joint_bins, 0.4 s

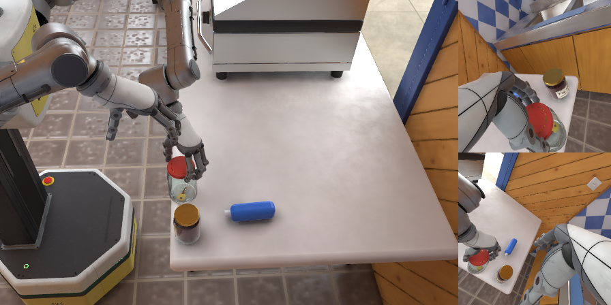R joints 37 122 -13 116 -69 67 -151, 440 -376 1119, 0 0 -100, 100 0 0, 104, tips 9 -10 133, 25 112 135, 7 113 135, -11 113 131. L joints 104 16 -90 85 -103 44 -120, 503 -258 856, -9 -10 -99, -71 70 0, 71, tips 10 2 133, 26 -82 136, 6 -88 135, -11 -83 132. Torso joints 580. Camera 549 -1000 1752, 7 66 -75, 100 -6 3

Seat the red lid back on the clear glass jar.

128 128 128 128 128 128 128 255 128 128 128 128 128 128 128 128 128 128 128 128 134 133 134 129 139 134 121 215 127 134 128 128 118 128 128 118 128 128 118 128 128
